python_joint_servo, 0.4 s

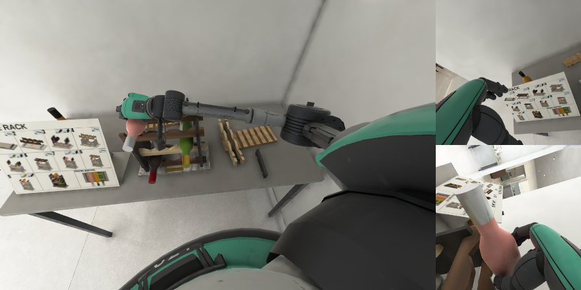R joints 56 33 -68 101 23 -38 4, 573 20 290, 66 3 -75, 35 87 35, 51, tips 16 13 125, 24 79 125, 6 80 125, -11 43 56, -22 42 51. L joints 71 49 -16 97 57 -114 17, 485 356 566, 0 0 -100, -100 0 0, 96, tips 15 12 123, 21 -106 124, 4 -106 125, -13 -107 122, -28 -104 102. Torso joints 366. Base. Head -27 50. Camera 81 -35 658, 55 -29 -78, -45 -89 1
right.servo_j([0.972, 0.579, -1.181, 1.771, 0.407, -0.656, 0.068])
right.gripper.move(0.051)
right.move_thumb(0.016, 0.013, 0.125)
right.move_index(0.024, 0.079, 0.125)
right.move_middle(0.006, 0.080, 0.125)
right.move_ring(-0.011, 0.043, 0.056)
right.move_little(-0.022, 0.042, 0.051)
left.servo_j([1.233, 0.861, -0.273, 1.696, 0.988, -1.989, 0.300])
left.gripper.move(0.096)
left.move_thumb(0.015, 0.012, 0.123)
left.move_index(0.021, -0.106, 0.124)
left.move_middle(0.004, -0.106, 0.125)
left.move_ring(-0.013, -0.107, 0.122)
left.move_little(-0.028, -0.104, 0.102)
torso.move(0.366)
base.move(0.000, 0.000, 0.000)
head.move(-0.470, 0.873)

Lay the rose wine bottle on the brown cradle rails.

right.servo_j([0.969, 0.582, -1.188, 1.771, 0.407, -0.637, 0.056])
right.gripper.move(0.036)
right.move_thumb(0.017, 0.049, 0.115)
right.move_index(0.022, 0.061, 0.122)
right.move_middle(0.006, 0.065, 0.122)
right.move_ring(-0.011, 0.044, 0.055)
left.servo_j([1.232, 0.862, -0.272, 1.699, 0.989, -1.990, 0.301])
head.move(-0.468, 0.872)
